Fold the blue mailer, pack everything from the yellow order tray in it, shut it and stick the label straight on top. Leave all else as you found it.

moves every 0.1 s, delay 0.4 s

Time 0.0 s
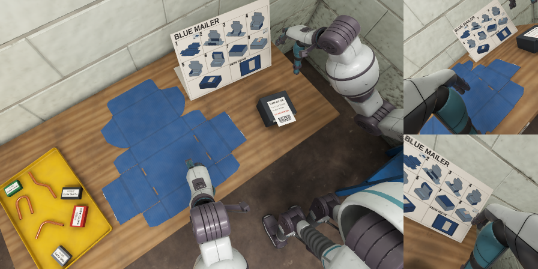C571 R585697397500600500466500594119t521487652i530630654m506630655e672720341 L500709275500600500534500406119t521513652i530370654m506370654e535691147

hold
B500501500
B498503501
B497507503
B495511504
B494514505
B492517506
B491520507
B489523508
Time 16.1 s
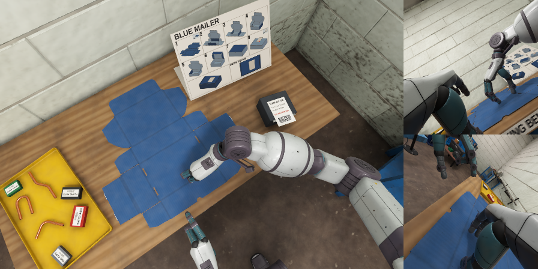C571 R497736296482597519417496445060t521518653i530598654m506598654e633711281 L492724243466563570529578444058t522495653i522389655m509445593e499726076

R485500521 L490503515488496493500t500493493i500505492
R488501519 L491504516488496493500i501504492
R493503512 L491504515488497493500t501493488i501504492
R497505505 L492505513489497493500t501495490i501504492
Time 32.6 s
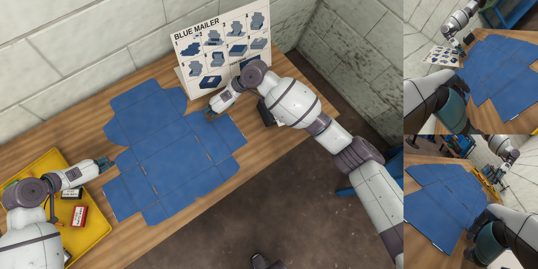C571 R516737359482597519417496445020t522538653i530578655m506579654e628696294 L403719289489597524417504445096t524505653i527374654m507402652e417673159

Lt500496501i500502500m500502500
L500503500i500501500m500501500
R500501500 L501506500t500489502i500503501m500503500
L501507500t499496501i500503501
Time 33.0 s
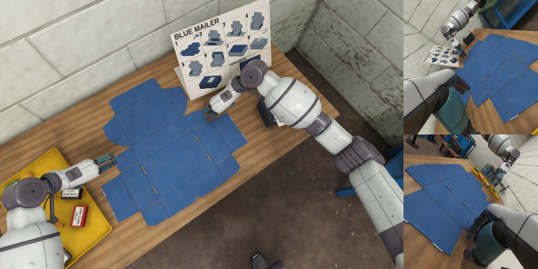C571 R516737359482597519417496445020t522538653i530578655m506579654e628696294 L403719289489597524417504445119t522514652i530371654m506370654e417673159

R500501500 L500507500t499495500i500507501m500505500
R500501500 L500507500t500496500i500509500m500507500
R500502500 L501507501t500495499i500509499m500510500
L501507501t500496500i500509499m500511500
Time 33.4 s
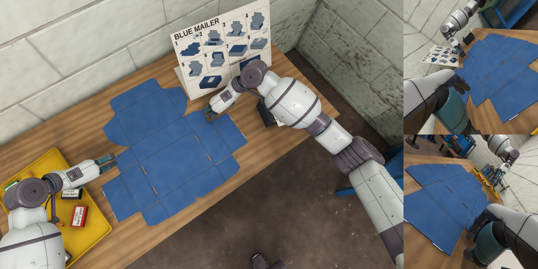C571 R516737359482597519417496445020t522538653i530578655m506579654e628696294 L404721289489597524417504445112t522505654i530374655m506373654e418674159

R500501500 L500507500t500495500i500504500m500511500
R501501500 L500507500t500494500i500504500m500511500
R501501500 L501507500t500493500i500506500m500505500
R500501501 L501507500t500492500i500509500m500505500
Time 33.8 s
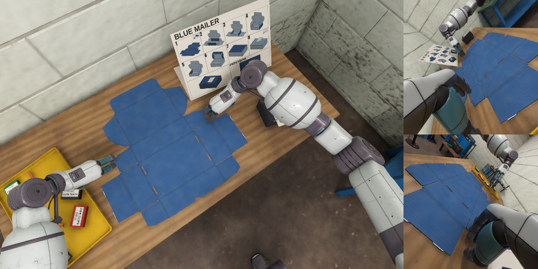C571 R516737359482597519417496445020t522538653i530578655m506579654e628697294 L404724289489597524417504445098t522501653i529384654m506381654e418675160

L501507500t500491500i500506500m500506500
R500501500 L501507501t500489500i501506500m500509500
L501507501t500489500i501506500m500511500
R500501500 L501507501t500489500i500509500m500511500
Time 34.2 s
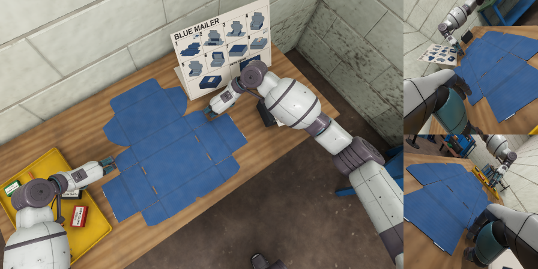C571 R516738359482597519417496445020t522538653i530578655m506579654e628697294 L404727289489597524417504445080t521493653i529393654m506392654e419677160

R500501500 L501507501t500491500i500510500m500505500
L500507501t500491500i500511500m500505500
R500501500 L500507501t500492500i500511500m500506500
L500507500t500492500i500510500m500509500
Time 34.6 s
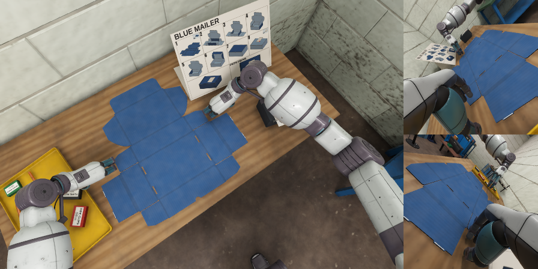C571 R516738359482597519417496445020t522538653i530578655m506579654e628697294 L405730290489597524417504445057t522480653i530401654m506404654e420678160

R500501500 L501508500t500497500i500504500m500505500
R500501500 L501508500t500497500i500504500m500505500
R500501500 L501508500t500497500i500504500m500505500
R500501500 L500509500t500496500
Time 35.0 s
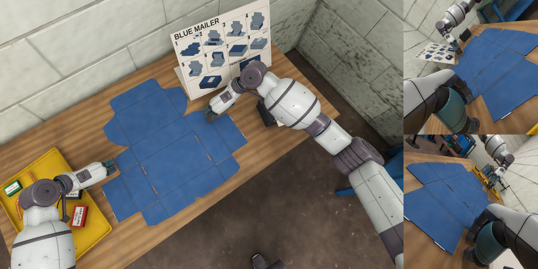C571 R516739359482597519417496445020t522538653i530578655m506579654e628697294 L405733290489597524417504445040t522472653i530413654m506410654e420679161

R500501500 L500509500t500495500i500504500m500505500
R500501500 L500508499t500498500i500501500m499500500
R500502500 L500507499t500492498i500505499m500503499
L500505500t500499500i500501500m500501500
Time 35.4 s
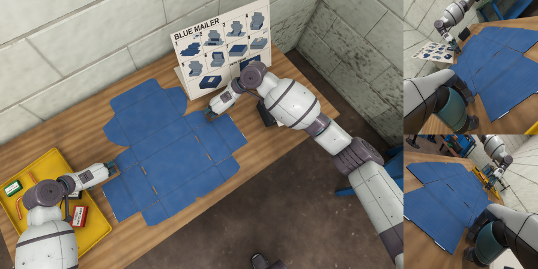C571 R516739359482597519417496445020t522538653i530578655m506579654e628697294 L405736290489597524417504445029t522467653i530419655m506418654e421680161

Lt500497500i500501500m500501500
Ri501501500 Lt500494499i500505499m500502500
L499503500t501486496i500509497m500504498
Lt501491497i500507498m500504499
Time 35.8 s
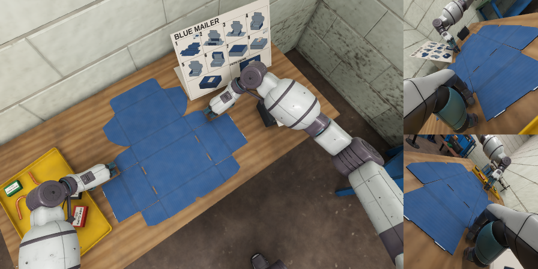C571 R516739359482597519417496445020t522538653i529577655m506579654e628697294 L405739290489596524417504445020t522462653i530422654m506421654e422682161

R501502498i500501500 L501502497t499507502i500496502m500499501
R503502495 L504501493t499511503i500491503
R504502493i500502500 L506501491i500490503
R504502493 L507503491i500491502
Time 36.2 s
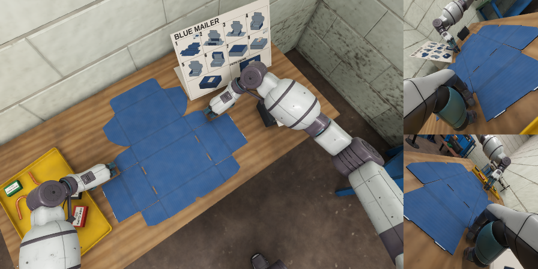C571 R516739359482596519417496445020t522538653i530578654m506579654e628697294 L405740290489596524417504445007t522453651i530428653m506424653e422682161

R504502493i500502501 L507503491
R504502493t500501500i500500501 L507503490i501495501
R504502493t500505499i500497499m500498499 L507503490
R505502493t500500501i501500500m500499500 L506503490
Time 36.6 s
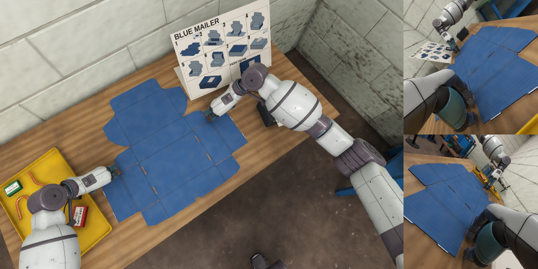C571 R517739357482597519417496445020t521538653i530578654m506579654e630698293 L407739287489596524417504445019t521461653i529423654m506422655e421682158

R505501493 L507503491i501499500
R505501494t500497501i500502501m500501501 L506503491i501500500
R504501494t500498500 L506503491i501501500
R504501493 L506503491i501502500
